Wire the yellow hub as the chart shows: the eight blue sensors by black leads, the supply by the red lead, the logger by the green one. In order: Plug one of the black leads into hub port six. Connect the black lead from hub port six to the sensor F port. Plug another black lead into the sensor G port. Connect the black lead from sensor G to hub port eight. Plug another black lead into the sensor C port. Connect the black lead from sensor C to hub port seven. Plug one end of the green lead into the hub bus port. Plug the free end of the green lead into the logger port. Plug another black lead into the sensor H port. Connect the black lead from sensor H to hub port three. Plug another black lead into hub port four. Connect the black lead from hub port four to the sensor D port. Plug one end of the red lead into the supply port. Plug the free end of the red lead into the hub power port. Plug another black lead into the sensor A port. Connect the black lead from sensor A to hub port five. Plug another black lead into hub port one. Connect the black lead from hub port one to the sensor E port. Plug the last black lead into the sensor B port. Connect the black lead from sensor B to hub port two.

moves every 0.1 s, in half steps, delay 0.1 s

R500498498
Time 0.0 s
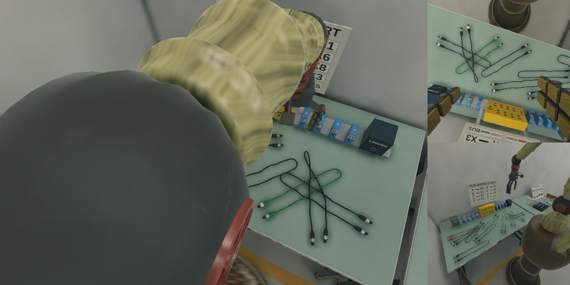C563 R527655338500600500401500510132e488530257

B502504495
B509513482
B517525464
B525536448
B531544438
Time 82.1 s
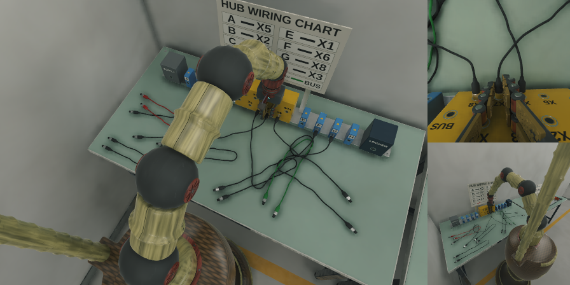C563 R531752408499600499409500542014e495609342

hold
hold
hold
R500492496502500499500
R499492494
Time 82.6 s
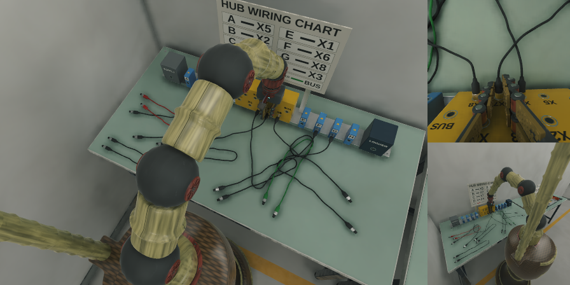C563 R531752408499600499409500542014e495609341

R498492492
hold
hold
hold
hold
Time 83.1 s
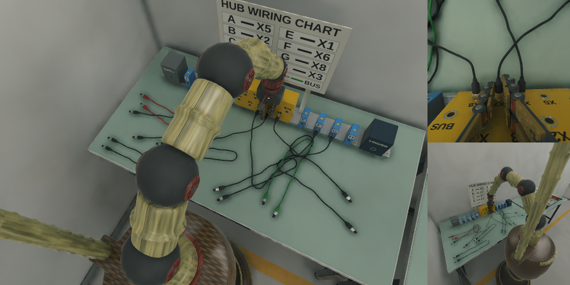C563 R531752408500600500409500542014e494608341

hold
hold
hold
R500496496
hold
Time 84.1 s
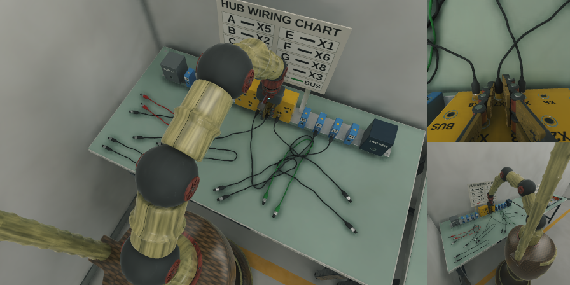C563 R531752408500600500409500542014e495608341

hold
R501498497500500500514
hold
hold
hold
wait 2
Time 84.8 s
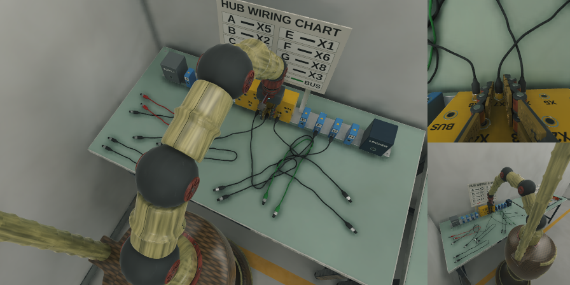C563 R531753408500600500409500542018e495608341

R499494498
R496476493
R494454485500502500500
R489438463502520499500
R484440436500542500500
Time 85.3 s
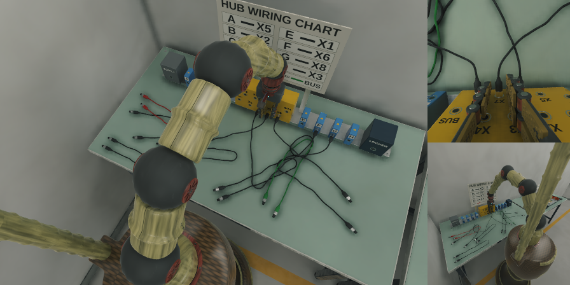C563 R530749407500600500410500543028e494605339

R483462418500564500500
R489486415498582501500
R491506416499592503500
R494510417499594503500
R493510415498594501500
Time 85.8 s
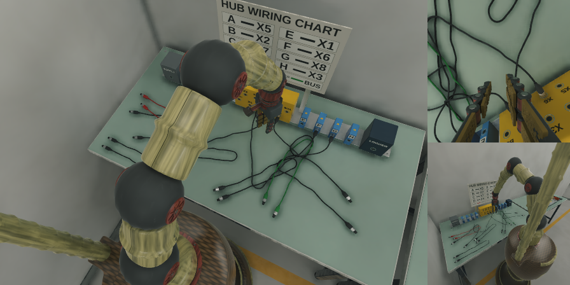C563 R527742386500600501456499590028e491592327

R493508415498594501500
R491508414500592500500
R491508416500592500500
R491508416498592501500
R491510416498594501500
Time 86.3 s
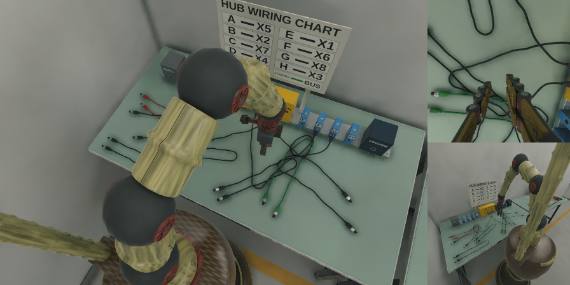C563 R525744367500600501529499596028e491587318

R491510416498594501500
R491508416498594501500
R491508416498592501500
R491510416500592500500
R491510416500594500500
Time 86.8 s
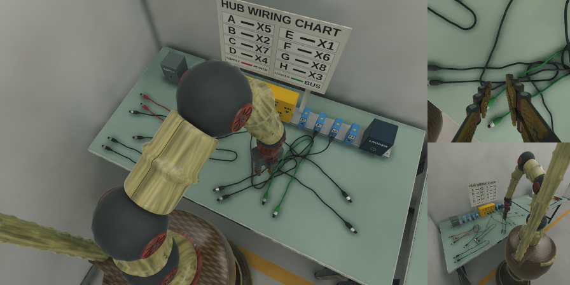C563 R523747346500600501591500542028e492584309

R491510414498594501500
R491508419498590501500
R493508422497586499500
R492506434497570499500
R493504449497550499500
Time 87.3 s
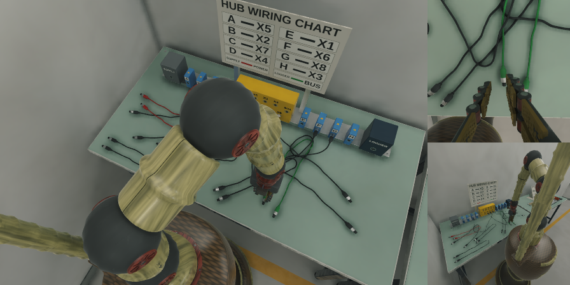C563 R522750323500600501590500456028e494582300

R496502471500528500500
R498500488
R498498496
hold
hold
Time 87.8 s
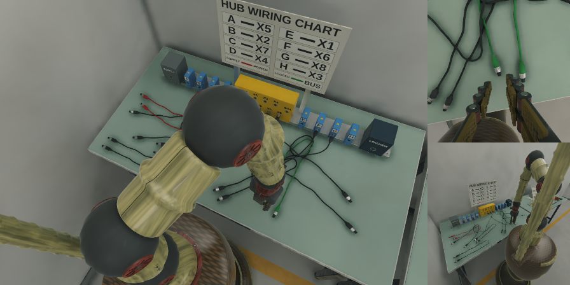C563 R521751318500600501581501441028e495582297

hold
R498496496
R496496497
R496496497
hold
hold
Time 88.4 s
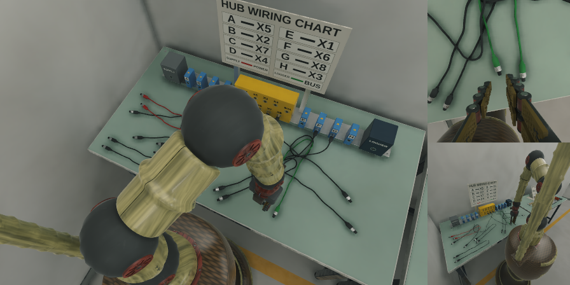C563 R521751317500600501581500441028e495582296

R504502507500494500500
R508510516499484498500
R516518530499472498500
R522526536500466500500
R520536533498472501500
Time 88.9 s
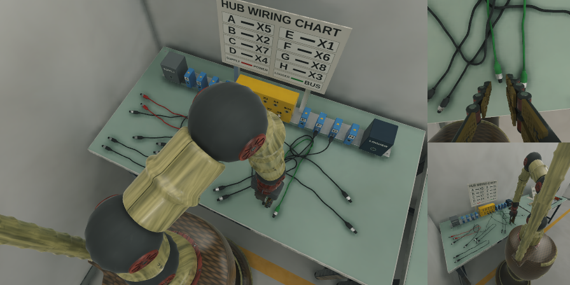C563 R523754322500600500588500453028e497584300

R512542523500482500500
R506536511
R501526502
R499512498
hold
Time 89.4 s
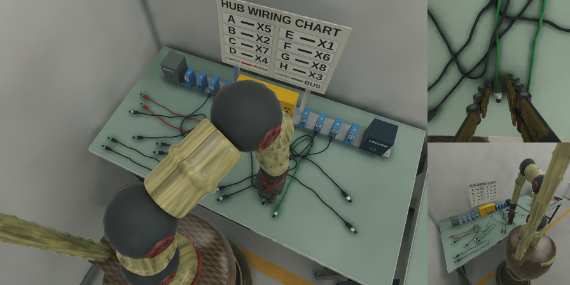C563 R526764326500600500593500463028e503593307

hold
R497498499500500500480
hold
hold
hold
R499496498
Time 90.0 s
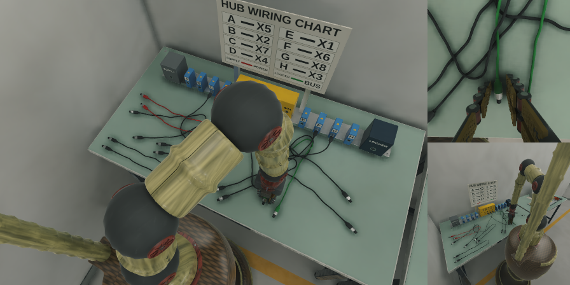C563 R526764326500600500593500463028e504594307

hold
hold
hold
R497494499
R497476499
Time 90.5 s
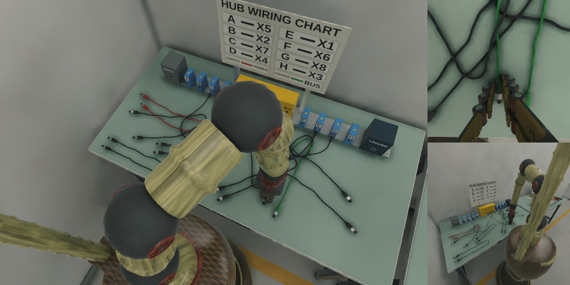C563 R526764326500600500593500463014e504594307

R499454503500494500500
R503436514500470500500
R507430530500442500500
R511440546500422500500
R514456556500412500500
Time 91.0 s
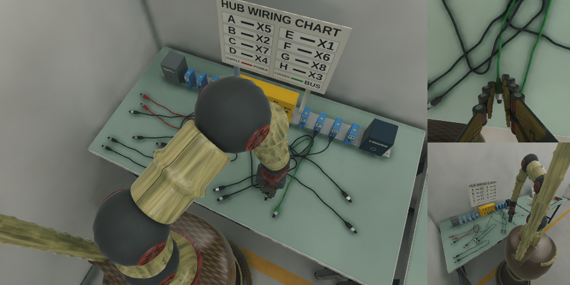C563 R526753329501600500599499483013e497585303

R514472560498408501500
R515478562500408500500
R515480562501408502500
R515478562501408502500
R514478560501408502500
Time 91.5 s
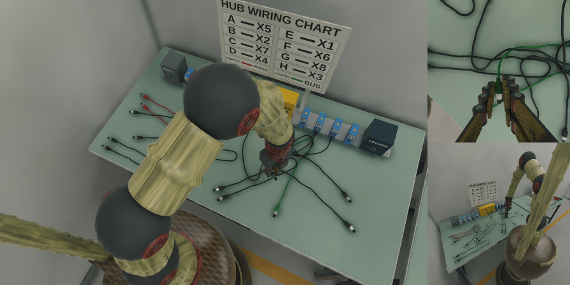C563 R530745345501600499580500559014e495584308

R514478560503410501500
R515480562503410501500
R515480562502408499500
R515478562500408500500
R515478562500408500500
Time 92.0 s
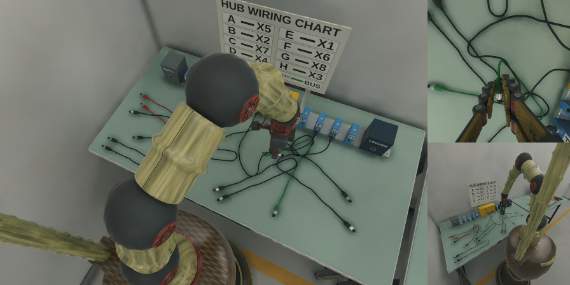C563 R535741362500600500511500599014e495586314

R517478561502408499500
R514480560503408501500
R515480562501408502500
R516484564500412500500
R523494576502428499500
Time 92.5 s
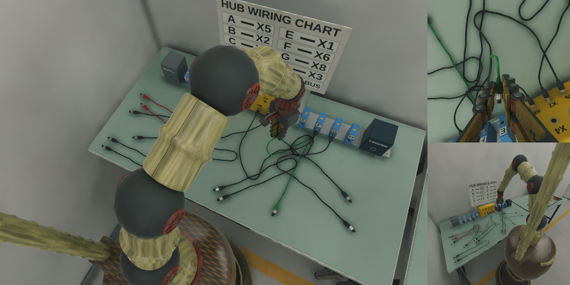C563 R539736378500600500435500576014e495589321

R525508584502446499500
R521522568502470499500
R514532538
R505522513
hold
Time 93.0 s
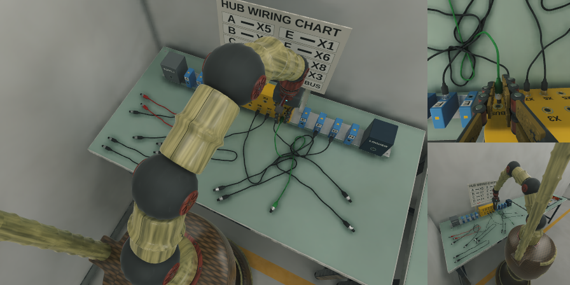C563 R544740396500600499410500543014e499599331

hold
hold
hold
R503500501
hold
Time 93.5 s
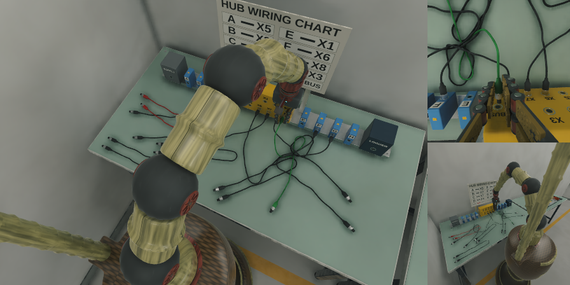C563 R544741396500600500410500544014e499600331

hold
R498496496500500500500
hold
R499496498
hold
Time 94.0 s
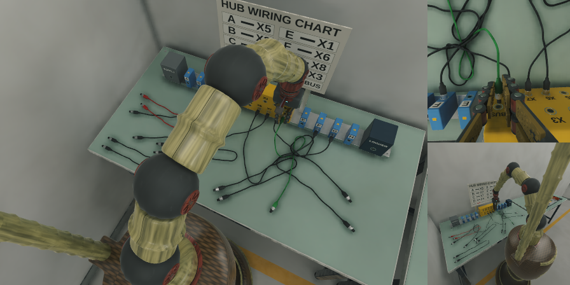C563 R544741396500600500410500544014e500600331

R503496501500498500500
R505496502500496500500
R507494505
R506494508
R505496509
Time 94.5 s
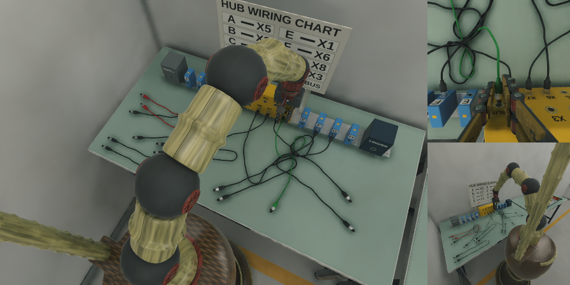C563 R545741397500600500409500542014e500601332

R505498509
R503496510
R504494512
R506494515
R507492517
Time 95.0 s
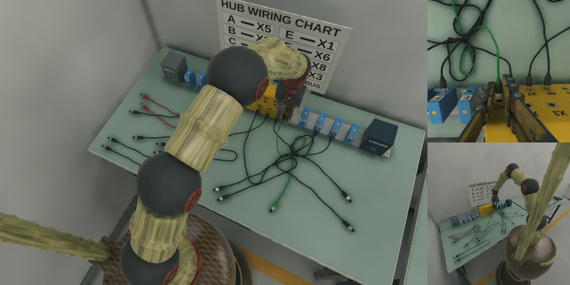C563 R546741399500600499409500542014e501602333

R508492519
R510492522
R510492522
R499498498500500500500
R499494498502500499500
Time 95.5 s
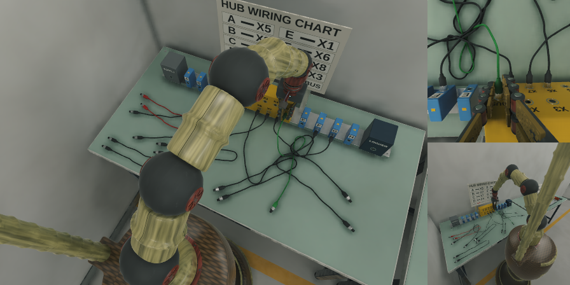C563 R547741400499600498409500542014e502604335

hold
hold
hold
hold
R497492499504500498500
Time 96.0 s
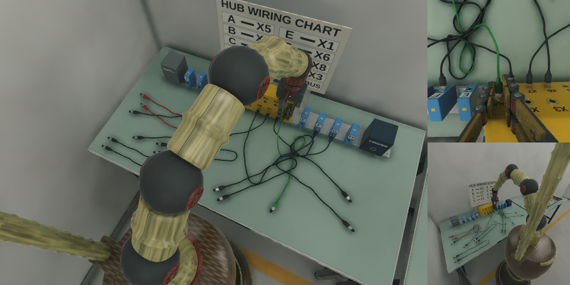C563 R547741400500600498409500542014e501603334

R496492497
R495492496
hold
hold
R498496496
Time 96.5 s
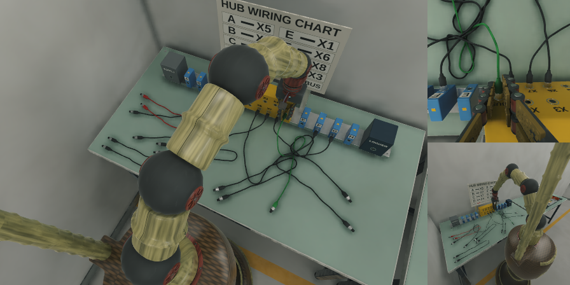C563 R547741400500600500409500542014e501602333

hold
hold
hold
R499496498
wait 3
R499498498500500500514
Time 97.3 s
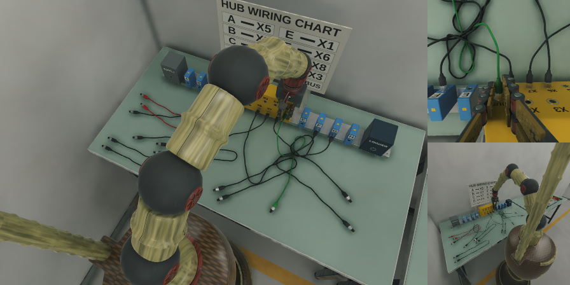C563 R547741400500600500409500542014e501602333

hold
hold
hold
hold
hold
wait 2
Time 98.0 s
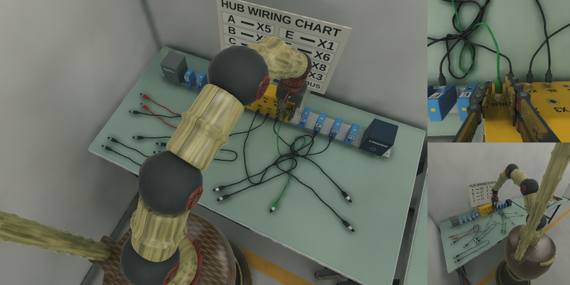C563 R547741400500600500409500542028e501603334

R498490496
R496470493
R492448481500504500500
R484440454500520500500
R478450425500542500500
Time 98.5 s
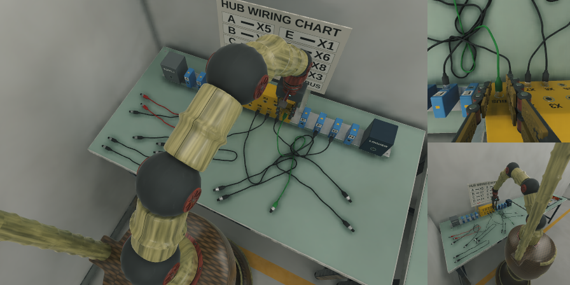C563 R547736399500600500410500543028e499599331

R481476413501566502500
R486502410499582503500
R488520414499590503500
R489522415498592501500
R486520414498592501500
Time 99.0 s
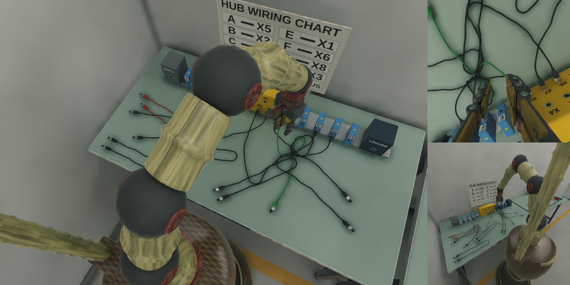C563 R542732380500600501442499581028e496588319

R485518413498592501500
R484518411498592501500
R487520412498592501500
R485520413498592501500
R486520414498592501500
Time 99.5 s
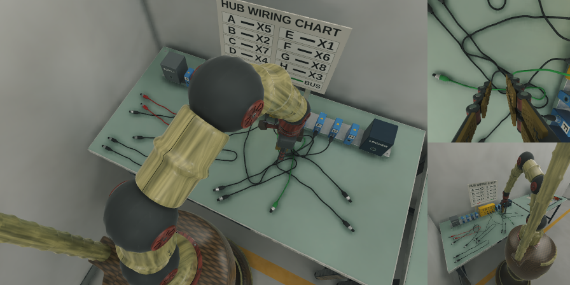C563 R539738356499600501529499596028e496584310

R486520414497590499500
R486520414499590498500
R485520413500592500500
R485518413498592501500
R485520413498592501500
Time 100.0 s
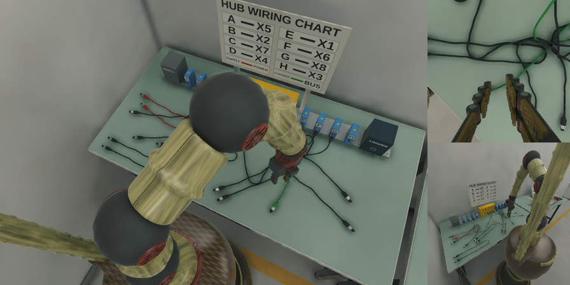C563 R536744334500600501590500544028e498582301

R487520416497590499500
R485520417497588499500
R486516423497582499500
R488514436498564501500
R491508453500542500500
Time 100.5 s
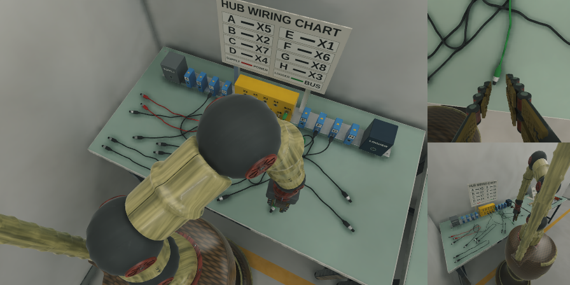C563 R533749315500600501596501473028e501582292

R496502475499520498500
hold
hold
hold
R497498499
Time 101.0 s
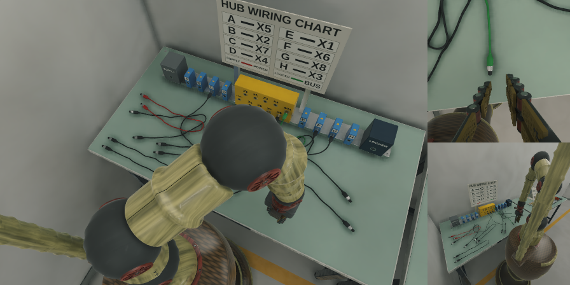C563 R532751307500600501586500449028e502583289

hold
hold
R496496497
hold
hold
R498498501
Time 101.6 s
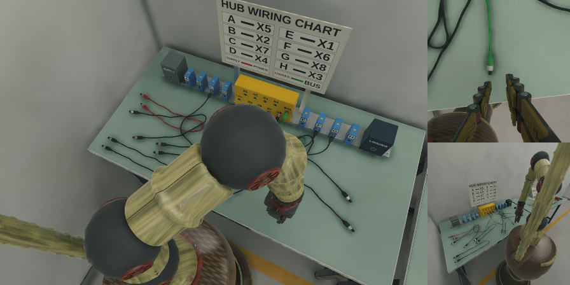C563 R532751306500600501586500449028e502583289

R498502510500502500500
R501508522500504500500
R504516537500508500500
R507524546500510500500
R505534543500510500500
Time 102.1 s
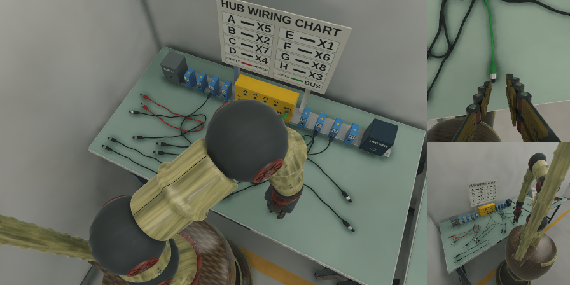C563 R533754312500600500584500445028e503585293

R502542533
R500540516
R498528505
R499512498
hold
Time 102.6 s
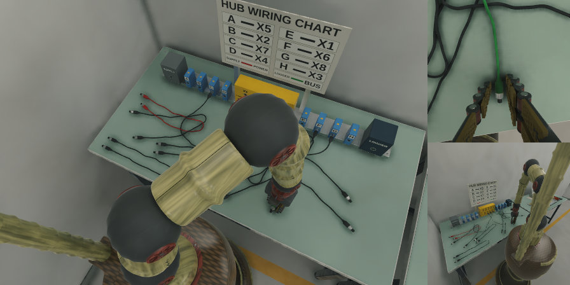C563 R533764318499600500582500443028e508593301

hold
R497498499
R497498499500502500480
hold
hold
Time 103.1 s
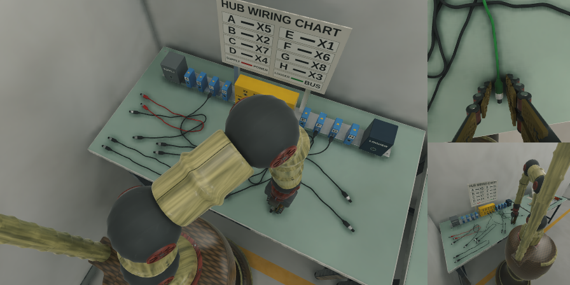C563 R533764318500600500582500442028e509594301

hold
hold
hold
hold
hold
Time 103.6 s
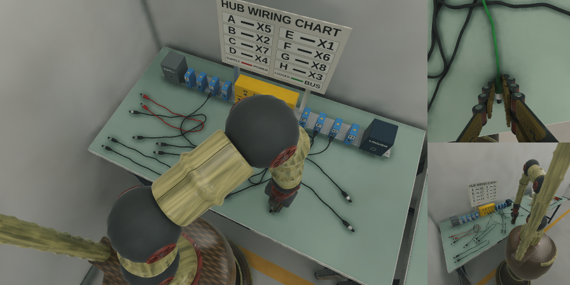C563 R533764318500600500581500442014e509594301

R497494499
R497476499
R503452501500496500500
R524430510500476500500
R550422521500452500500
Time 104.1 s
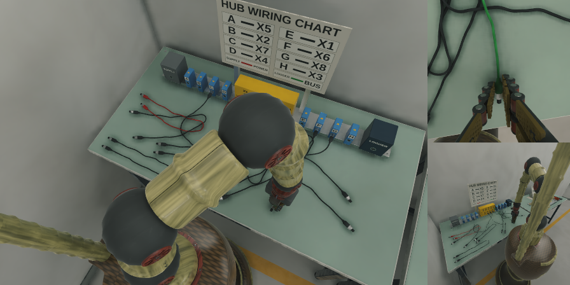C563 R534758318500600500583500444014e506590299

R569438527500430500500
R578462531500414500500
R580480532498408501500
R580482532499406498500
R578480531501406497500
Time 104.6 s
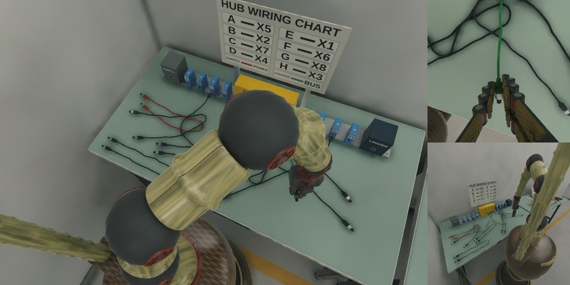C563 R553747326499600499600501510014e507586297

R575480530502406499500
R575480530502406499500
R578480531502406499500
R579480533501408497500
R578482531499408498500
